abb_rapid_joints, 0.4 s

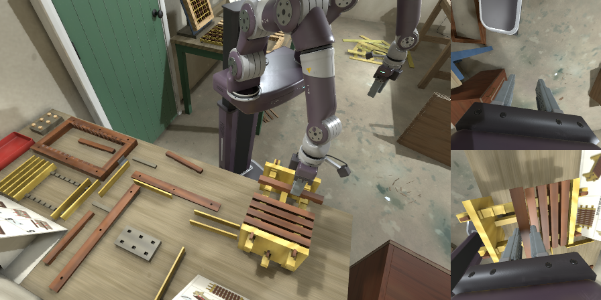R joints 12 16 38 94 -14 28 151, 431 -291 239, 5 -13 -99, 48 -87 14, 20. L joints 27 20 7 128 0 25 -28, 333 329 274, 0 0 -100, 0 100 0, 44. Torso joints 830. Base. Camera 587 -709 845, -51 42 -75, 62 78 2
T_ROB_R: MoveAbsJ [11.8,16.1,37.7,94.1,-13.8,28.2,151.1], vmax, fine, tool0;
T_ROB_R: g_MoveTo 20.4;
T_ROB_L: MoveAbsJ [27.3,20.4,6.5,127.8,0.3,25.3,-27.9], vmax, fine, tool0;
T_ROB_L: g_MoveTo 44.3;
Set_torso [829.8];
Set_base [0.0,0.0,0.0];

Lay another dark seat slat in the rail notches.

T_ROB_R: MoveAbsJ [11.9,20.2,41.2,92.1,-17.1,22.3,154.7], vmax, fine, tool0;
T_ROB_R: g_MoveTo 0.4;
T_ROB_L: MoveAbsJ [27.4,20.4,6.5,127.8,0.4,25.3,-28.0], vmax, fine, tool0;
Set_base [0.0,0.1,0.0];
